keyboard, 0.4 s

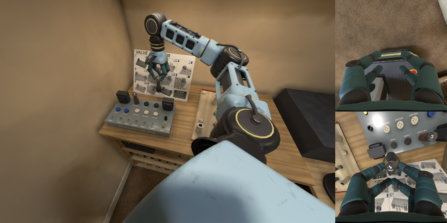R -41 333 518, 1 100 -1, -90 1 44, 23, tips 19 -18 130, 19 21 131, -19 6 126, -19 -5 126. L -215 982 -309, 7 99 -7, -60 10 79, 40, tips 19 28 131, 19 -28 131, -19 -28 131, -19 27 131. Base. Head -47 50. Camera 1400, 0 77 64, 100 0 0

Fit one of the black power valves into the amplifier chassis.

R> a59 f17 s1 q9 x15 L> x1
